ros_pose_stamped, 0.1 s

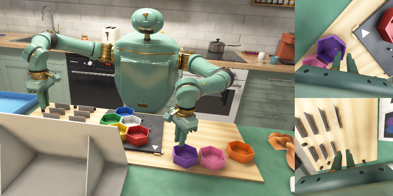R 567 -361 116, 0 1 -100, 100 0 0, 14. L 628 209 64, -1 0 -100, -82 -57 0, 18. Base. Camera 1271 144 531, -90 -9 -42, -13 99 6
right_pose: {position: {x: 0.5672, y: -0.3613, z: 0.1159}, orientation: {x: -0.706, y: -0.709, z: -0.002, w: 0.002}}
right_gripper: {position: 0.0140}
left_pose: {position: {x: 0.6278, y: 0.2095, z: 0.0638}, orientation: {x: 0.887, y: -0.462, z: -0.003, w: 0.000}}
left_gripper: {position: 0.0180}
base: {forward: 0.0000, left: 0.0000, turn_left: 0.000}

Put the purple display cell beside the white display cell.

right_pose: {position: {x: 0.5671, y: -0.3616, z: 0.1158}, orientation: {x: -0.706, y: -0.709, z: -0.002, w: 0.002}}
left_pose: {position: {x: 0.6280, y: 0.2095, z: 0.0637}, orientation: {x: 0.888, y: -0.461, z: 0.001, w: -0.002}}
base: {forward: 0.0001, left: 0.0000, turn_left: 0.000}
